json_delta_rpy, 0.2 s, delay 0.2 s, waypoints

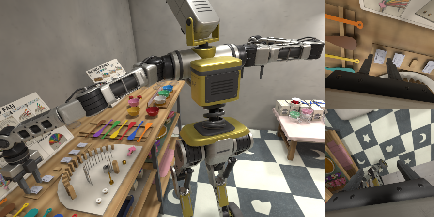R 266 -420 167, 0 0 -100, -60 -80 0, 95. L -116 748 38, 0 0 -100, 87 -49 0, 40. Base. Camera -752 359 552, 89 -18 -43, -24 -97 -9

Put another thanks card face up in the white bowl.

{"right": {"position": {"x": 0.1, "y": 0.0, "z": 0.0}}, "left": {"position": {"x": 0.7, "y": 0.1, "z": -14.1}, "rotation": {"roll": 0.1, "pitch": 0.1, "yaw": 0.0}}}
